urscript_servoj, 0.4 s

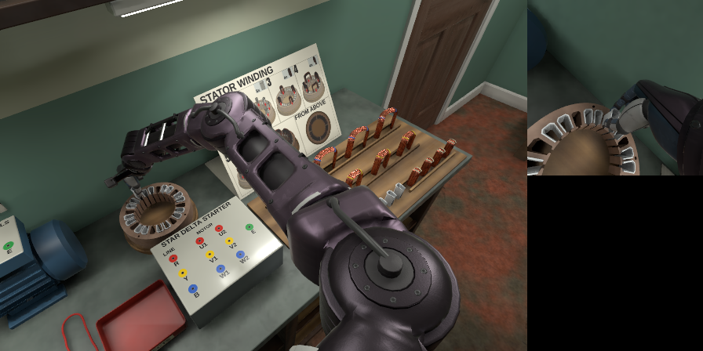R joints 84 42 -118 55 84 -30 44, 642 -333 83, -2 10 -99, 96 -28 -5, 3, tips 12 27 105, 13 49 105, 6 36 57, -8 35 51, -18 34 46. Torso joints 713. Base. Camera 106 -46 674, 32 -59 -74, -90 -44 -4
servoj([1.4639, 0.7288, -2.0612, 0.9593, 1.4698, -0.5268, 0.7734])
rq_move(244)
set_thumb([0.012, 0.027, 0.105])
set_index([0.013, 0.049, 0.105])
set_middle([0.006, 0.036, 0.057])
set_ring([-0.008, 0.035, 0.051])
set_little([-0.018, 0.034, 0.046])
set_torso([0.713])
set_base([0.000, 0.000, 0.0000])

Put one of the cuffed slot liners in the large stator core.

servoj([1.4533, 0.7239, -2.0572, 0.9469, 1.4742, -0.5214, 0.7661])
rq_move(255)
set_thumb([0.013, 0.033, 0.103])
set_index([0.014, 0.044, 0.103])
set_middle([0.006, 0.037, 0.056])
set_little([-0.018, 0.034, 0.045])
